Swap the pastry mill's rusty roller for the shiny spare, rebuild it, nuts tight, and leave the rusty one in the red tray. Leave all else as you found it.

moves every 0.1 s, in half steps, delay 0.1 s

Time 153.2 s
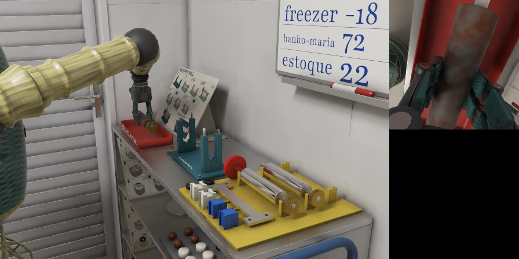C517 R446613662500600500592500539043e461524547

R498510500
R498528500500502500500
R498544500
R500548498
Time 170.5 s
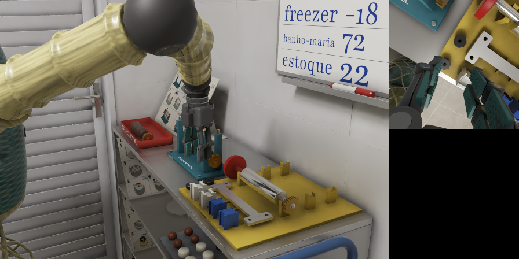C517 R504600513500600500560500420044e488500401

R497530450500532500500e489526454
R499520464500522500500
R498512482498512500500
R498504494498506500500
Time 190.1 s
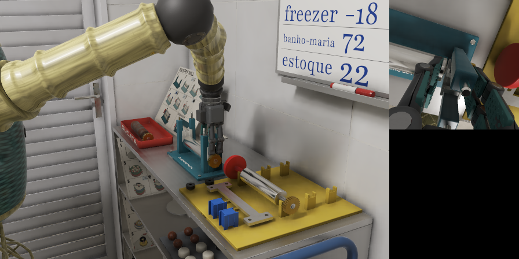C517 R516605552500600500541500409044e497497444

R498426500
R502416498500500500518e486474478
R506420492
R508438488500496500500
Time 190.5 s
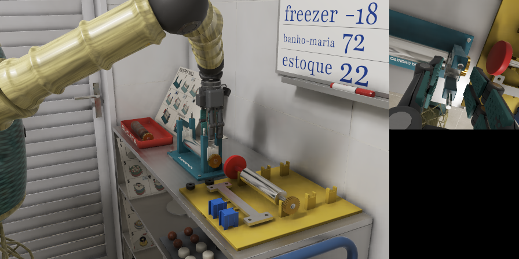C517 R516589551500600500541500409049e494492439

R510466486500488500500
R512490480498480500500
R517500472498470500500
R521506464500464502500
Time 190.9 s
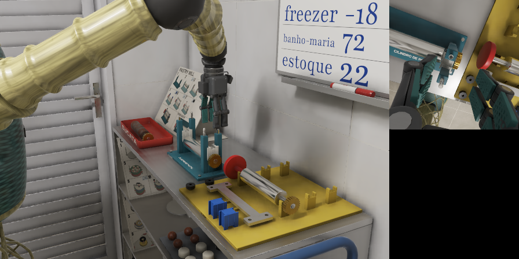C517 R519582547500600500552500414062e493492434

R525514458500462502500
R527518456500462500500
R529520459500462500500
R527518458500462500500
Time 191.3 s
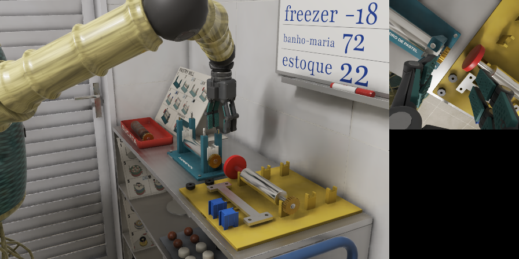C517 R525586538500600500574500433062e494498425

R527516456500464500500
R527518456500464500500
R527518456500462500500
R527518456498462498500
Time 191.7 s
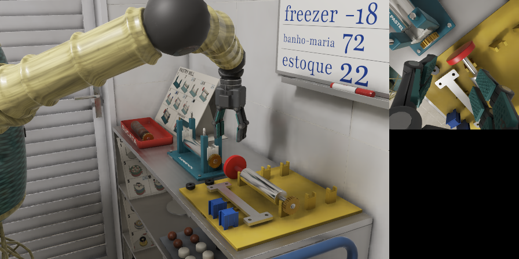C517 R530589529499600501588501453062e495502419

R527518456498462498500
R525518458500462500500
R525518458500464500500
R527518458500464500500
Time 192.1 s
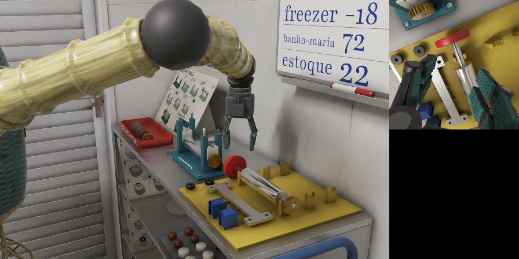C517 R537594518500600500599500484062e494508410

R529518457500462500500
R527518456500462500500
R527518456500462500500
R527516458498464500500
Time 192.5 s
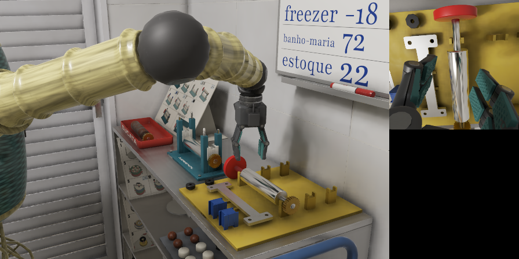C517 R543598509500600501599500513062e493513403

R527516458498464500500
R523516464500468500500
R514512474500478498500
R508504484500488498500
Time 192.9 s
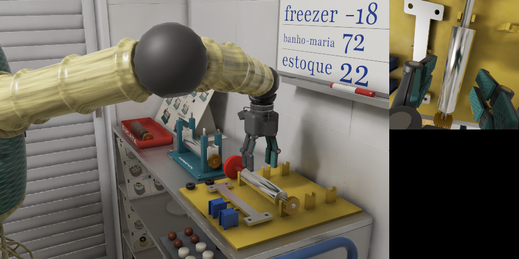C517 R549602500500600500593500538062e492516398

R502500496500494500500
hold
hold
hold
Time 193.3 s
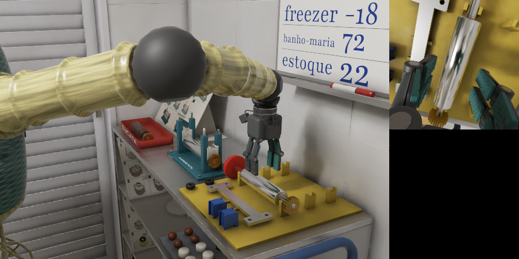C517 R550602499500600500591500542062e492517398

R500516500
R500536502
R500558502
R500570502e512530508
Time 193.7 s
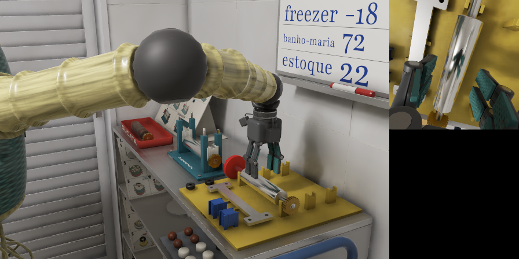C517 R550607499500600500591500541062e493519399

R498556500
R498532500
R498512500
hold
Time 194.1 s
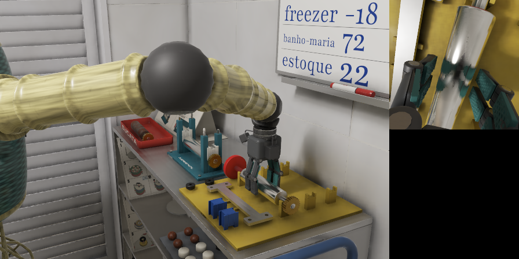C517 R550618499500600500591500541062e495523400

hold
R500500500500500500470
hold
hold
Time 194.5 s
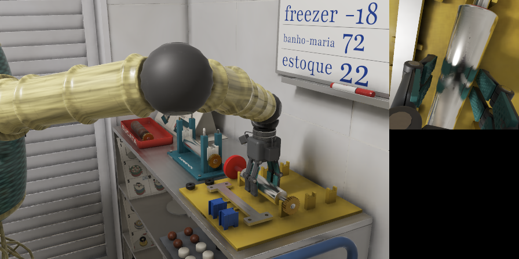C517 R550618499500600500591500541056e495523400

hold
hold
hold
R498482502
R498464502
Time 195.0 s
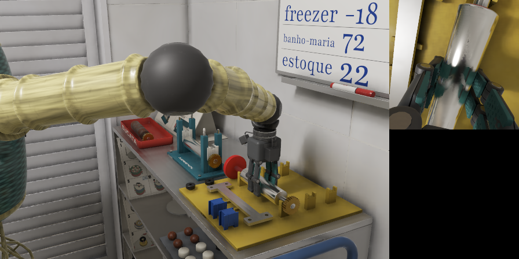C517 R550618499500600500591500541043e495522400

R498450502
R496444502
R498460502
hold
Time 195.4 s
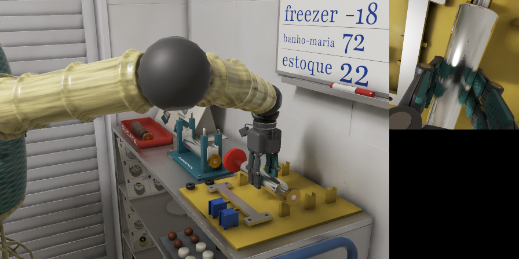C517 R550610499500600500591500542043e493519399

hold
R498492502
hold
hold
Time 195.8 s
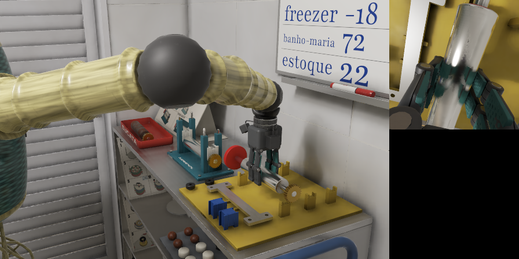C517 R550610499500600500591500541043e493519399

R496490502
R496490502
hold
hold
R496472504
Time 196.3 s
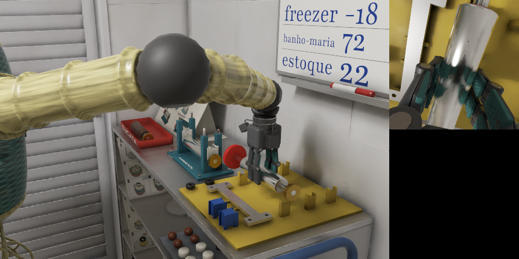C517 R550609499500600500591500541043e493519399

R494452508
R486426522
R475410538
R469402551
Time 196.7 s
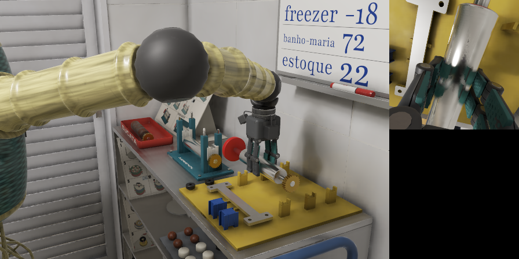C517 R549601501500600500591500541043e493516399

R463406559
R459416567
R457426573
R450442583e509472554
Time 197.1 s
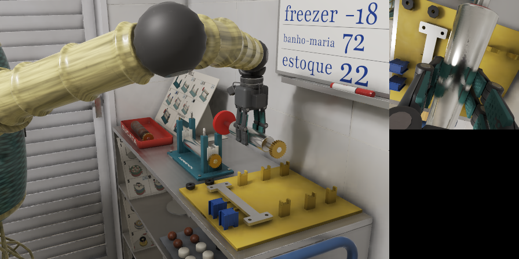C517 R540581515500600500591500541043e492504409

R446456589e511476560
R444474591e511476568
R444484595e509474574
R442492595e509480576
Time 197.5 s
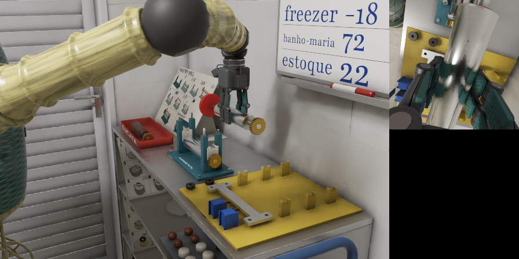C517 R529574534500600499591500541043e495499424

R442492593
R442494593
R442494595
R444494595
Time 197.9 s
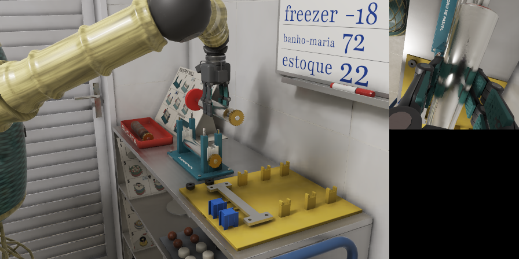C517 R518573552500600499591500541043e496496437

R446496591
R455512575
R467532553
R484540526
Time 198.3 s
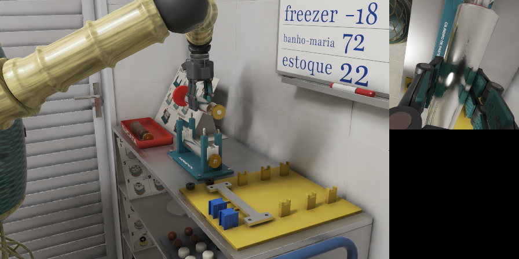C517 R507575572500600499591500541043e495494455

R496536506
R500518498
hold
hold
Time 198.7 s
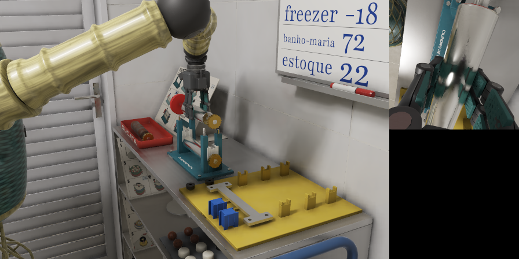C517 R505584575500600500591500542043e497497460

R498492500
hold
hold
R500494498
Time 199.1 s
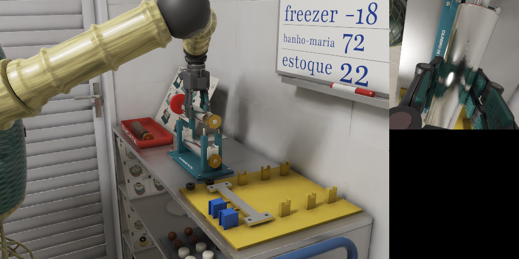C517 R505583575500600500591500542043e497497460

R500496498
R500496498
hold
hold
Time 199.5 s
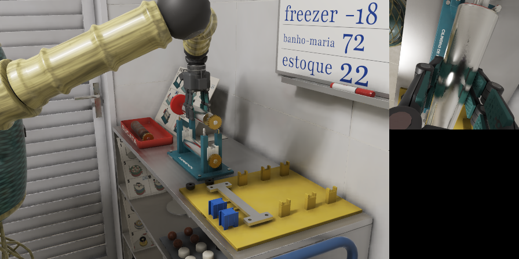C517 R505584575500600500591500542043e497497459

hold
R498506500
R498522500
R498540500
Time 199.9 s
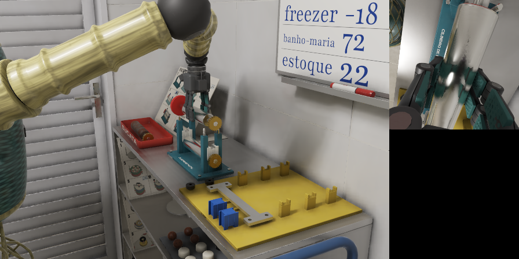C517 R505587575500600500591500541043e497498460

R498552500
R498556500
R498552500
R496540500
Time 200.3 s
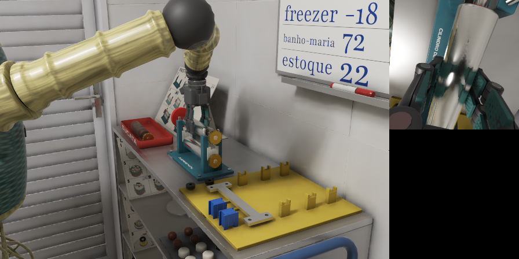C517 R505600575500600499591500541043e499504462

R498526500
R498516498
R498512498
R498502500502500500500
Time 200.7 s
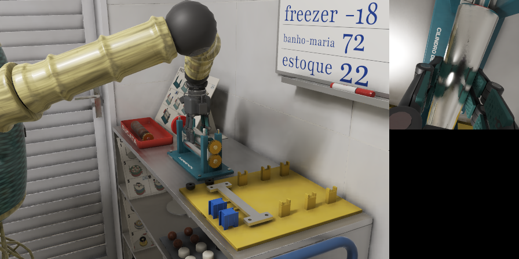C517 R505606575500600500591500541043e500506463

hold
hold
R500502500500500500519
hold
hold
